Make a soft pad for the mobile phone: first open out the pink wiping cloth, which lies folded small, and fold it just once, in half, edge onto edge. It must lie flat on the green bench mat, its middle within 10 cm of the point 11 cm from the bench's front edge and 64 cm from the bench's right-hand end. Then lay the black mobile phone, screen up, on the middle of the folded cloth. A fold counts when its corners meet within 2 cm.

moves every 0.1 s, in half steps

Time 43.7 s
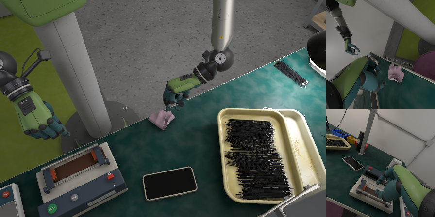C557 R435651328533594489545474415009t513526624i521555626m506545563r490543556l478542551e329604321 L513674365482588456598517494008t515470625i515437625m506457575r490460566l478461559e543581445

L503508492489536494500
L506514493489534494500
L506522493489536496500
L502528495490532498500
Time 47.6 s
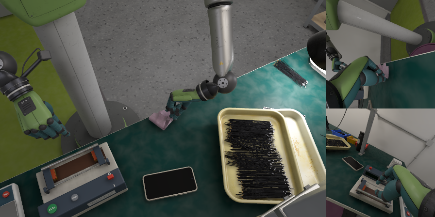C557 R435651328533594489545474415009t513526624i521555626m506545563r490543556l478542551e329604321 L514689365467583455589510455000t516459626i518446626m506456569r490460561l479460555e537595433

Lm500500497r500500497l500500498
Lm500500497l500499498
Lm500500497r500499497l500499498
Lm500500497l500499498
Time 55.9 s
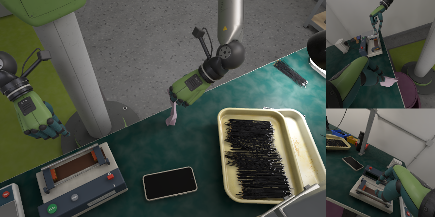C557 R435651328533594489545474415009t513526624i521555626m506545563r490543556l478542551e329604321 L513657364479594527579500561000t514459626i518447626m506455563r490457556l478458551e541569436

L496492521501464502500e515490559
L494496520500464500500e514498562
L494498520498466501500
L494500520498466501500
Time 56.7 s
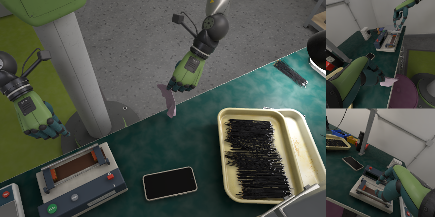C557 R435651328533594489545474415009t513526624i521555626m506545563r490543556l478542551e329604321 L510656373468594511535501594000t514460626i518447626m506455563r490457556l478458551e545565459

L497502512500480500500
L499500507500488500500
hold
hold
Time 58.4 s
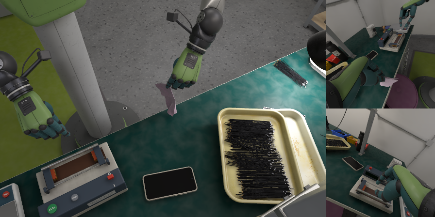C557 R435651328533594489545474415009t513526624i521555626m506545563r490543556l478542551e329604321 L509656375467594508525500597000t514460626i518447626m506455563r490457556l478458551e546575468

Le496546521
Le494548520
Le493548518
Le490548517
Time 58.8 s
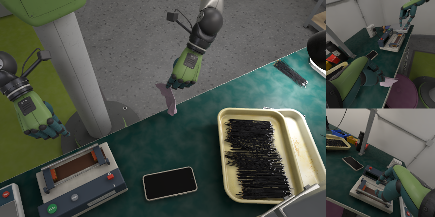C557 R435651328533594489545474415009t513526624i521555626m506545563r490543556l478542551e329604321 L509656375466594508525500597000t514460626i518447626m506455563r490457556l478458551e544585473

Le489546516
Le489548514
L500500500e486548513
Le484550509
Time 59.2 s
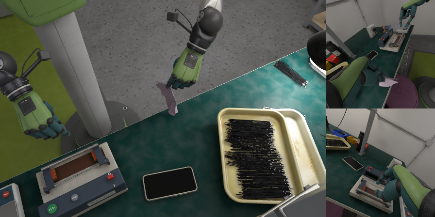C557 R435651328533594489545474415009t513526624i521555626m506545563r490543556l478542551e329604321 L509656375466594508525501597000t514460626i518447626m506455563r490457556l478458551e542595476

Le482550508
Le481550506
Le478552505
L500500500e475554502
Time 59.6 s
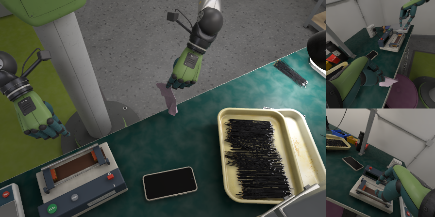C557 R435651328533594489545474415009t513526624i521555626m506545563r490543556l478542551e329604321 L509656375466594508525501597000t514460626i518447626m506455563r490457556l478458551e537606478

Le474556501
Le471556498
L500502500e467558495
Le461562491
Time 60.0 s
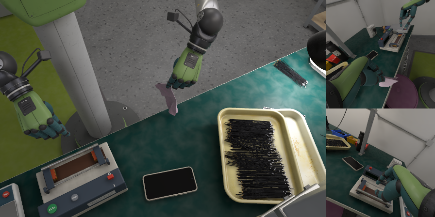C557 R435651328533594489545474415009t513526624i521555626m506545563r490543556l478542551e329604321 L509656375466594508525501597000t514460626i518447626m506455563r490457556l478458551e531619477

L501502502502498499500e461556491
L501504502502490499500e475534502
L496504502499484498500e476528510
L495504502499480498500e433574497
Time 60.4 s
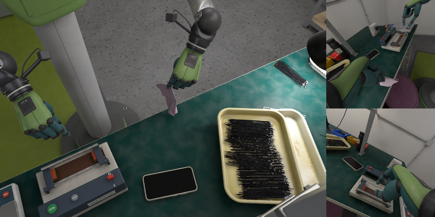C557 R435651328533594489545474415009t513526624i521555626m506545563r490543556l478542551e329604321 L510657375466594507520500598000t514460626i518447626m506455563r490457556l478458551e524628477

L498508505502478499500e402600480
L499510507502478499500i501514495e396590472
L497516503504480498500e403572464
L490528498511482500500e411558452
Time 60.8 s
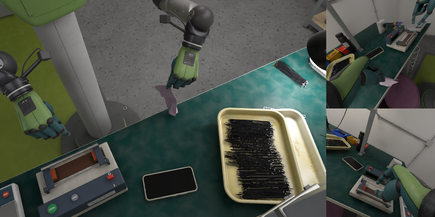C557 R435651328533594489545474415009t513526624i521555626m506545563r490543556l478542551e329604321 L509659376466594501503500600000t514460626i518447626m506455563r490457556l478458551e503647472

L485540485519490498500e441536445
L480546474523502498500e478512444
L477546467525514498500e505498441
L472544462527522497500
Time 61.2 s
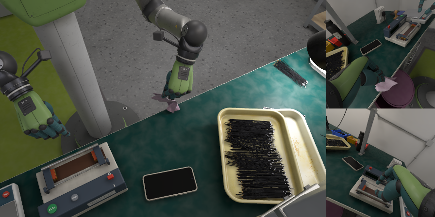C557 R435651328533594489545474415009t513526624i521555626m506545563r490543556l478542551e329604321 L505667373466593513501486599000t514460626i518447626m506455563r490457556l478458551e496651460

L473542457527524497500
L472542456527526497500
L472540456526526495500
L471538454524526494500e519470424
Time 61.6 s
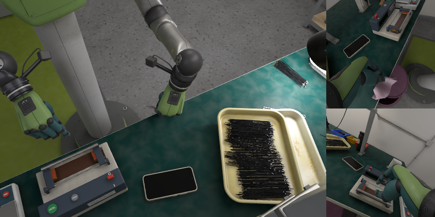C557 R435651328533594489545474415009t513526624i521555626m506545563r490543556l478542551e329604321 L500676365473588538518466592000t514460626i518447626m506455563r490457556l478458551e499647444

L469536450522526495500e521464423
L472536451521526493500e518458422
L474532455516524493500e507462427
L475526458509522496500
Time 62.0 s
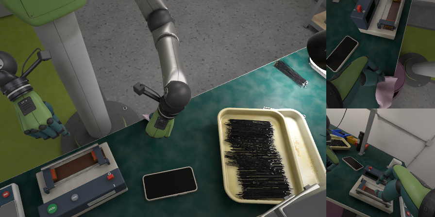C557 R435651328533594489545474415009t513526624i521555626m506545563r490543556l478542551e329604321 L493685354488580558535448578000t514460626i518447626m506455563r490457556l478458551e502639427

L476522460505520498500
L478518464503518497500
L481512471501512497500
L487508480500508500500
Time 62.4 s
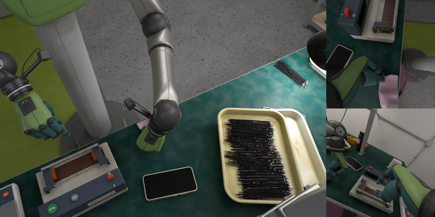C557 R435651328533594489545474415009t513526624i521555626m506545563r490543556l478542551e329604321 L489689347497578562544445571000t514459626i518447626m506455563r490457556l478458551e498634416

L493504488
hold
hold
hold
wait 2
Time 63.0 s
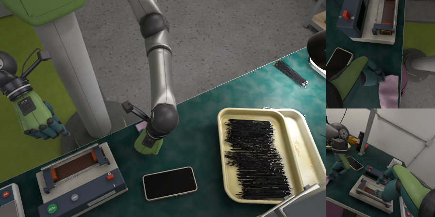C557 R435651328533594489545474415009t513526624i521555626m506545563r490543556l478542551e329604321 L488689345498579562545445571000t514459626i518447626m506455563r490457556l478458551e497634414

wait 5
Lt502488496i500510496m500500502r500500501l501501501
Lt502500499i498499499m500501506r500501504l501502503
Lt502509499i497487501m500503508r500502508l501503505
Lt502510498i497487499m500501509r500501505l501502506
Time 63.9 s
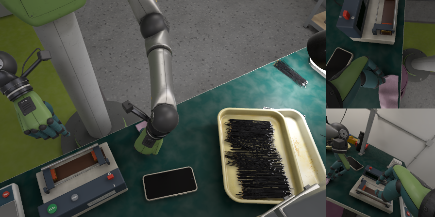C557 R435651328533594489545474415009t513526624i521555626m506545563r490543556l478542551e329604321 L488689345498579562545445571000t515465625i516443627m506458570r490459562l479461555e497634414

Lt502510498i498485498l500501504
Lt500505499i499495498r500500502l500500503
Lt500501500i500498500
Lr500500502
Li500501500
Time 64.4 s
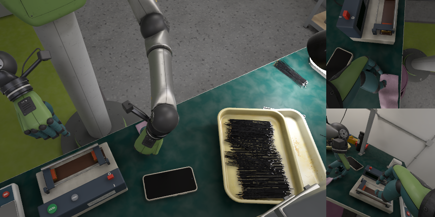C557 R435651328533594489545474415009t513526624i521555626m506545563r490543556l478542551e329604321 L488689345498579562545445571010t515471624i515435625m506457574r490459565l479461559e497634414

Lr500501501
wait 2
R501500502 L496498495
R504500505499500498500 L491492491
R506502508500500496500 L491474489
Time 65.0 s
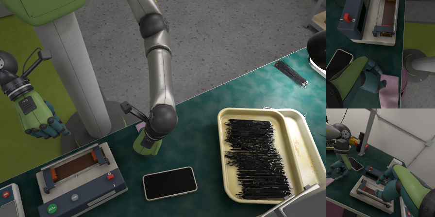C557 R436651328534593489545473415009t513526624i521555626m506545563r490543556l478542551e330605321 L487688344498579562545445571010t515471624i515435625m506457574r490460566l479461559e497633413

R507502510500500496500 L494458492
R507504510498498496500 L502452499495496502500
R509504511498498495500 L511458510489490505500
R516506512497500493500 L518472521484482507500
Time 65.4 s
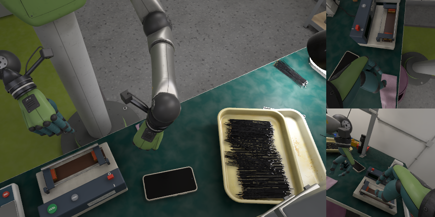C557 R438652331538592488544471415009t513526624i521555626m506545563r490543556l478542551e330607322 L488678344494582557542451576010t515471624i515435625m506457574r490460566l479461559e499633416

R522510514499500492500e520522500 L521486523478478510500
R526514519499498492500 L522492525476476510500
R529514522498496490500 L523494527474476511500
R535516524498496490500 L521494528474476511500
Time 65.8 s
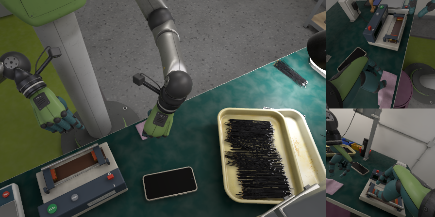C557 R444655335544589487544466417009t513526624i521555626m506545563r490543556l478542551e335614322 L492677349478590538531469590010t515471624i515435625m506457574r490460566l479461559e502641432

R539518524498498490500 L521494528476474510500
R540518526495498489500 L520496526476476510500
R540520526495498489500 L520496526474476509500
R543524527498496490500e537538514 L521496528474476509500
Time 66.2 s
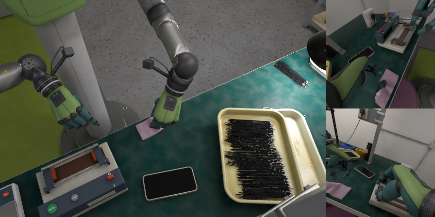C557 R453659341551585486543461418009t513526624i521555626m506545563r490543556l478542551e342624326 L496676354466593515514489598010t515471624i515435625m506457574r490460566l479461559e501647448

R543524527498496490500e537536514 L521496528476476510500
R543526527496498491500e539540518 L518500527476476510500
R542530532497498493500e541542523 L516502526474476511500
R543532533495498493500e542540525 L514506527474476505500e441526559
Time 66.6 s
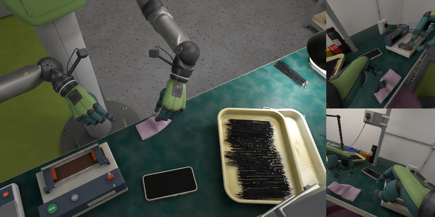C557 R462664346556582485542457420009t513526624i521555626m506545563r490543556l478542551e351632329 L499675358459591494498506600010t515471624i515435625m506457574r490460566l479461559e495652463

R542532532495498493500e540538526 L511510526473476499500e419530549
R543532529497498493500e540534526 L509516526472476497500e419524549
R544534531497498493500e541532528 L509520526472476495500
R543536529495498493500e539530529 L509520525473476494500
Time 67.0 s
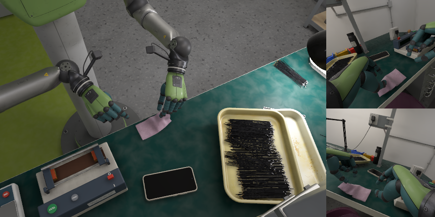C557 R473672353561578483541452423009t513526624i521555626m506545563r490543556l478542551e360640335 L502679363465587465479529593010t515471624i515435625m506457574r490460566l479461559e479657475

R542540525496500495500e539528529 L507520525473476494500
R536538517497500497500e535522524 L508520523472478495500
R532536514497500497500e531518521 L506522524472478497500
R527532512 L505520522477480497500e462494537
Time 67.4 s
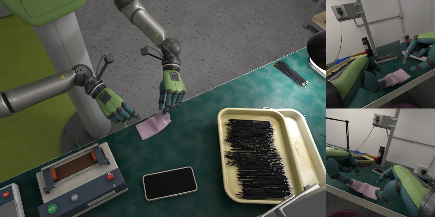C557 R481680357563576481539448424009t513526624i521555626m506545563r490543556l478542551e367645341 L504683368475578443465548581010t515471624i515435625m506457574r490460566l479461559e465657485

R523526512497500499500 L505516515483482496500e477494532
R514516507 L503508507490490498500e488496516
hold
L500500500
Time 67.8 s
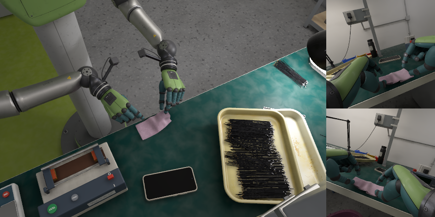C557 R483683358563575480539447425009t513526624i521555626m506545563r490543556l478542551e371647343 L505684369480575437461553575010t515471624i515435625m506457574r490460566l479461559e462656489

hold
Lt499505500i502501500
Lt497521500i504508500
Lt495530500i504508500
Li503508500
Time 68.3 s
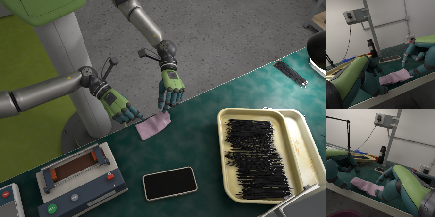C557 R483683358563575480539447425009t513526624i521555626m506545563r490543556l478542551e371647343 L505684369480575437461553575025t512489625i519441626m506457574r490460566l479461559e462656489

Lt498513499i502504500
hold
hold
Lt500501500
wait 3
Rt499490500
